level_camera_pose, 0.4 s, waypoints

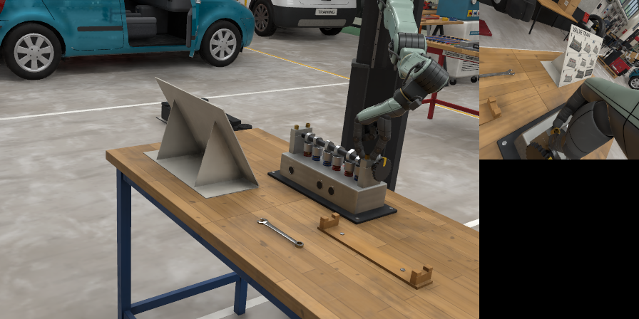R 386 505 1469, -1 100 -1, -90 0 44, 3, tips 18 40 148, 22 70 150, 8 54 75, -13 52 68. Base. Camera 1549, 2 35 94, 100 -7 0
R596626617499600499410500544003t500500500i500500500m500500500r500500500 B500500500

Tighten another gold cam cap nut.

R596626617500600500410500544009t501496500i500504500m500499500 B501500500
